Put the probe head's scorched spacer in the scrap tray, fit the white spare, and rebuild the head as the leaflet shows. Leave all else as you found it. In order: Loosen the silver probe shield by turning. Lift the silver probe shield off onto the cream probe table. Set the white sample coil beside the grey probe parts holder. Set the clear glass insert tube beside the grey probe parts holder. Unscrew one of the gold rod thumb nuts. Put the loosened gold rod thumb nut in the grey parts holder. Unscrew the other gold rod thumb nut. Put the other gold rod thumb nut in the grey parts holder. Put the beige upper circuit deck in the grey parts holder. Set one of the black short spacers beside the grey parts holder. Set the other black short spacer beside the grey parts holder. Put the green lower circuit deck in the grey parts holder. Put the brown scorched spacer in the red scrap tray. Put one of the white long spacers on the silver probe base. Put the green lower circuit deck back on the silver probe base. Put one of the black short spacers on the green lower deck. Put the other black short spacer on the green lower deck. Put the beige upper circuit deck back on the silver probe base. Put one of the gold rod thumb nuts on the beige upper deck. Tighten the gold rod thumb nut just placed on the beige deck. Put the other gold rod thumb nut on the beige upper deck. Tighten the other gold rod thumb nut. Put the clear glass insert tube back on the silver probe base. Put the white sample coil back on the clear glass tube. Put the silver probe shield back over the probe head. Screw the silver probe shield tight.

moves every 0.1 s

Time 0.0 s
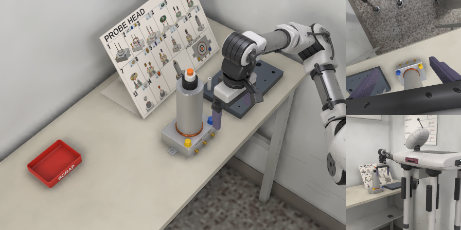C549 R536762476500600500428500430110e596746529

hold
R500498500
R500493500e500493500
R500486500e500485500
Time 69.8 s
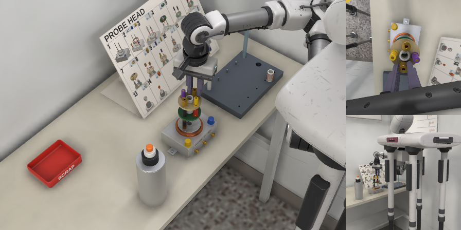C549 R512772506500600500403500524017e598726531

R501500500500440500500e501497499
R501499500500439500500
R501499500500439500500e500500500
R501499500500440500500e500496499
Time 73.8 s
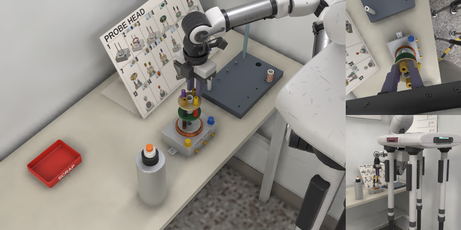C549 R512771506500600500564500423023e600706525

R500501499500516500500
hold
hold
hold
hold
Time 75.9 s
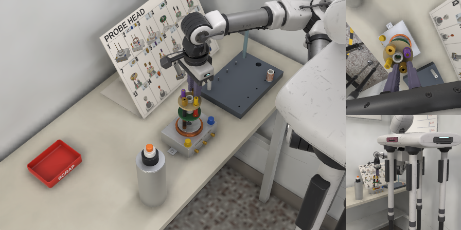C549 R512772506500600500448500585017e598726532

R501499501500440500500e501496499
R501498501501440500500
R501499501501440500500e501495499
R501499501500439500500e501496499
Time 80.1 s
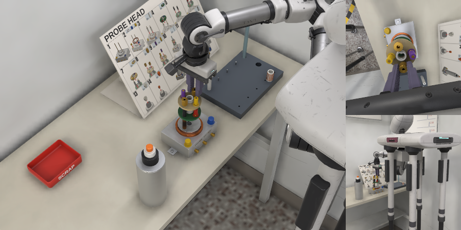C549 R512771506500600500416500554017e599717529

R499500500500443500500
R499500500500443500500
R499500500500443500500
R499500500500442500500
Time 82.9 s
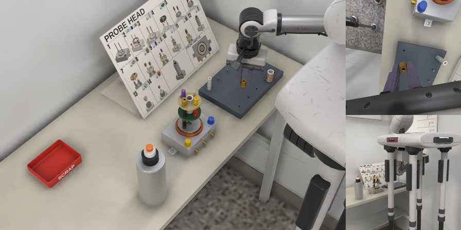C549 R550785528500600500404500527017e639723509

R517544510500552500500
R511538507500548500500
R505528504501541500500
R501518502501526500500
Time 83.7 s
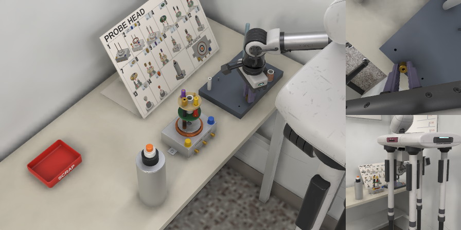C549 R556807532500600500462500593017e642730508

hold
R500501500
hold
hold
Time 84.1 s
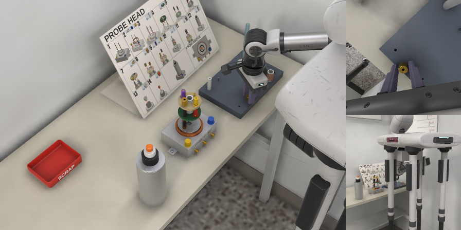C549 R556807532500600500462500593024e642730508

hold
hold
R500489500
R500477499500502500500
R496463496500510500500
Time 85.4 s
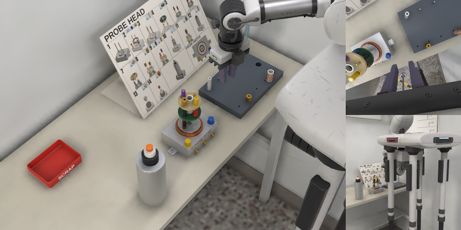C549 R534768516500600500583499555024e626703512

R461481474500550501500e460483513
R460485473500550500500e457489515
R460489473500551500500e454500519
R460494473499551501500e452515523
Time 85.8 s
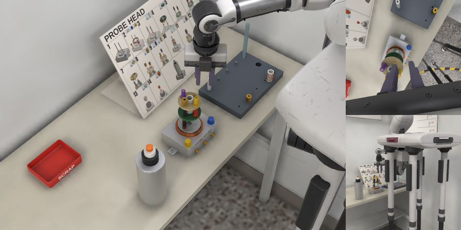C549 R519763506500600500600500494024e608699520

R461499473500551501500e449524524
R468506477500544500500e457516516
R480513486500531500500e474503505
R492513494500518500500e489498500
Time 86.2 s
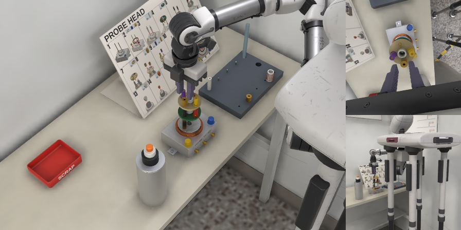C549 R505766498500600500576500435024e590705527

R498507498500508500500
hold
R500500500
hold
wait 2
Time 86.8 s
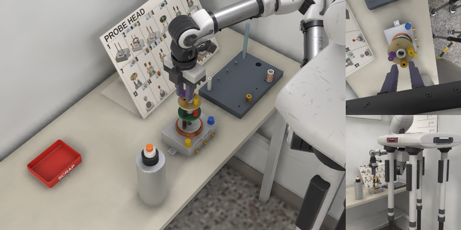C549 R504767497500600500573500432024e589704527

R501500500
hold
hold
hold
R500505500500506501500
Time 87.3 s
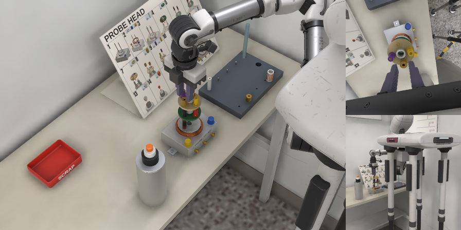C549 R505767497500600500573500432024e590704527

R500509500500512501500
R500510501500509500500
R500508501
R500506500
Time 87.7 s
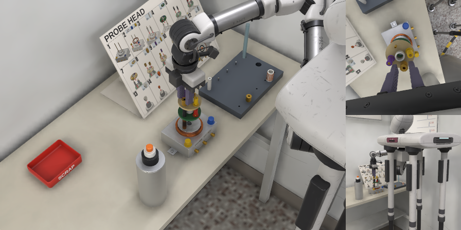C549 R505770498500600500565500424024e590704527

R500504500
hold
hold
R500500500500500500484
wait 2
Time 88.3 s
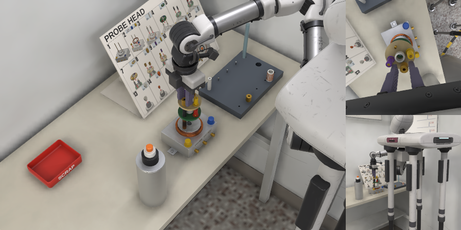C549 R505771498500600500565500424024e590705527

hold
hold
hold
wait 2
R499500500500491500500
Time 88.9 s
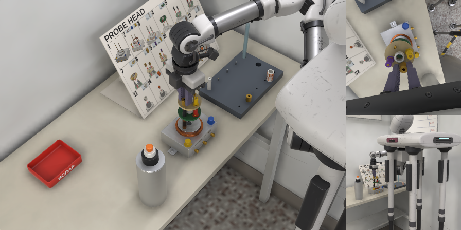C549 R505771497500600500565500424016e590705527

R499500500500479500500
R500500499500462500500
R500500499500449500500e498521508
R500500499500443500500
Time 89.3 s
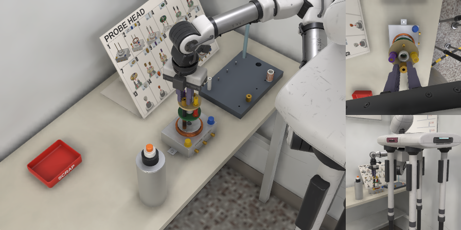C549 R505771498500600500594500465016e589710529

R500500498500441500500
R501500498499441500500
R501499498499441500500e497523506
R502499498500441500500
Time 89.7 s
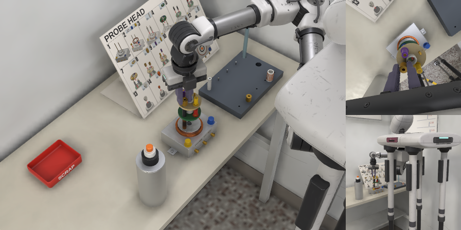C549 R504771497500600500588500548016e588719532

R502499498500441500500
R502499499500442499500
R503499499500442499500
R503499499500441499500e500501500
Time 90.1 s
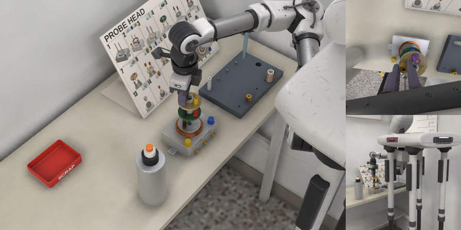C549 R504771497499600500522500598016e586726533

R504499500500441499500
R504499500500441499500e502495499
R504499500500441499500e502495499
R503499501501442499500
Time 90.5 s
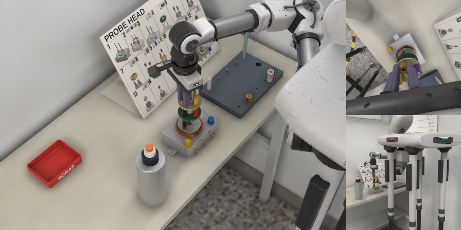C549 R504771497499600499439500580016e587725533

R503499501501442499500e501498500
R503500502501441500500e502496499
R502500502501441500500
R502500502501442500500e501497499
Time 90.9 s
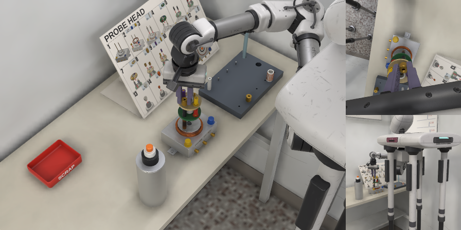C549 R504771497500600500400500506016e586727533

R501500502501442500500
R501500502501442500500e499502500
R501500502501441500500e501495499
R500500502501441500500
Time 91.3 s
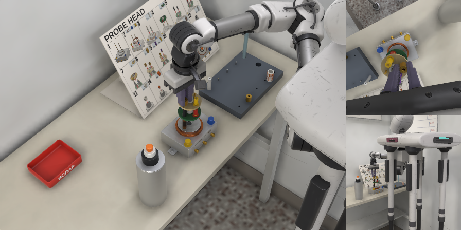C549 R505771497500600500430500429016e587726533

R500500501501442500500
R500500501500442500500
R500500501500446500515
R499500500500466500506
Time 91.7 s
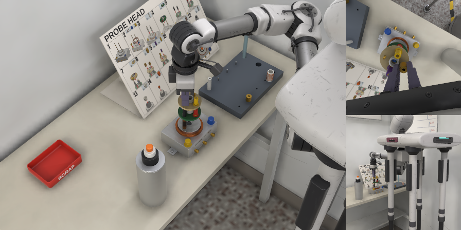C549 R505771497500600500497500400016e585731534

R499500500500487500500
hold
R500500500500504500500
R500497500500525500500
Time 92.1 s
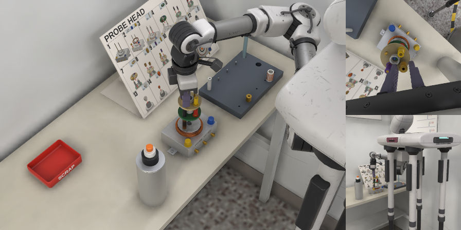C549 R505771497500600500516500401022e585732534

R500495500500547500500
R500496500500558500500
R500498500500560500500e505477496
R500500500500560500500
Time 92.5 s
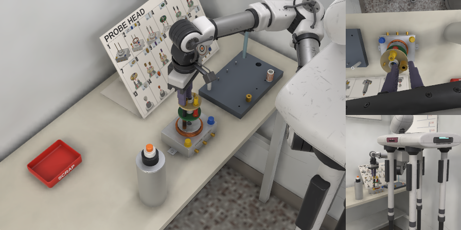C549 R505770497500600500442500418022e587724533

R500500501500560500500
R501500500500560500500
R500500500500560500500
R500500499500560500500
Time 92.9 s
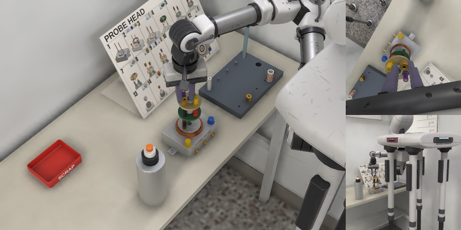C549 R505770497500600500400500493022e588715531

R500500500500560500500
R500500500500560501500e504485495
R500500501500561501500e502495498
R500500500500560500500e501500500
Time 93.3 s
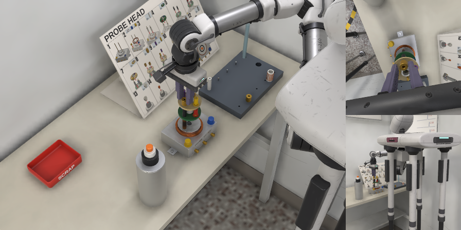C549 R505770497500600500432500573022e590709529

R500500500500560500500e500501500
R500500500500560500500e500500500
R500500500500560500500e500499500
R500500500500560500500e499501500
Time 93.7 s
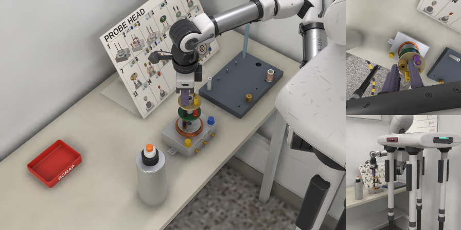C549 R505770497500600500513500599022e590709529

R499500500500560500500e499500500
R499500500500560500500e500501501
R500501500500560500500e500501501
R501501500500560500500e500501500
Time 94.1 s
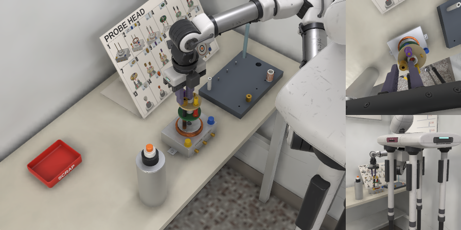C549 R505770497500600500579500561022e589709529

R500501500500560500500e500501500
R500501500500560500500e500496498
R500502500500561500500e499500500
R500503500500561500500
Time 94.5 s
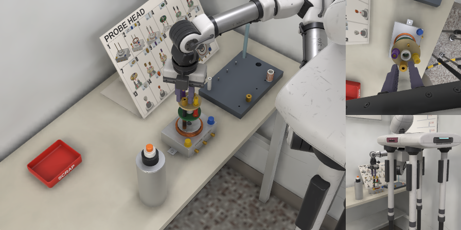C549 R505770497500600500597500478022e590709529

R500504500500556500489e500488495
R500502500500537500500
R500500500500516500500
hold
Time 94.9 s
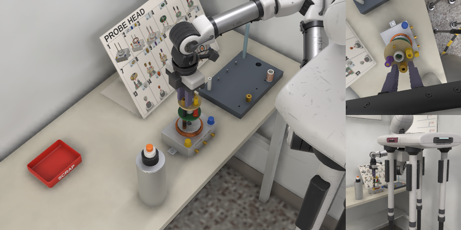C549 R505772497500600500562500422017e590705527

hold
hold
hold
R500500499500475500500
R500500499500450500500
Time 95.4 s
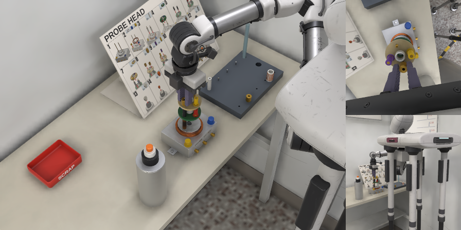C549 R505772497500600500572500430017e590706528

R500500499500440500500
R500500499500440500500e496527509
R500500499500439500500
R500500499500439499500
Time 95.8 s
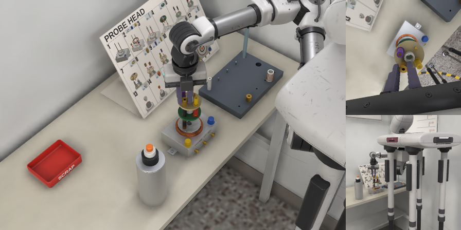C549 R504772497500600500597500522017e588716531

R500500499500439499500
R500500500500439500500
R500500500499439500500
R500500500499440500500
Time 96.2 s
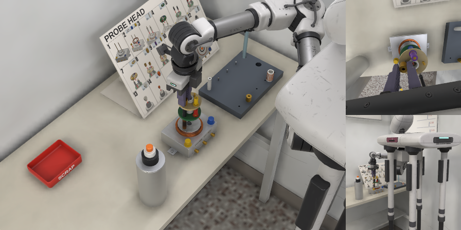C549 R504771497500600500543500590017e587724533

R500500500500440500500e500504501
R500499500500439500500
R501499500500439500500e500506501
R501499500500440500500e501496499
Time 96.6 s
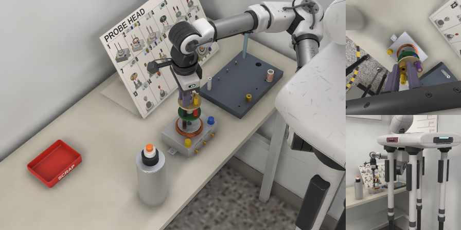C549 R504771497500600500457500590017e586727533

R500499500500440500500
R500499500500439500500e501498500
R500499500500439500500e500495499
R500500500500440500500
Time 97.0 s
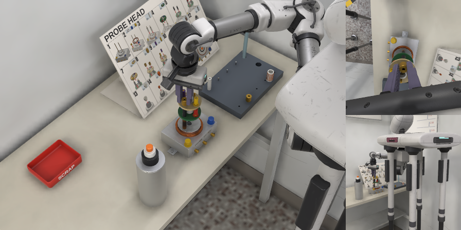C549 R504771497500600500403500523017e586725533

R500500500500440500500e500500500
R500500500500439500500e502497500
R500500500500439500500
R500499500500439500500e500500500
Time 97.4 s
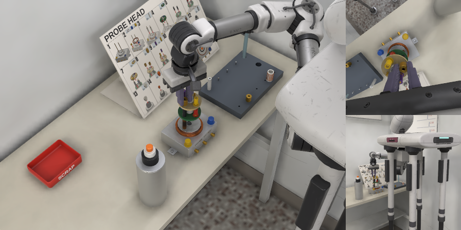C549 R505771497500600500421500439017e586727533

R500499500500439500500e501498500
R500499500500440500500
R500500500500440500500
R500500500500443500515
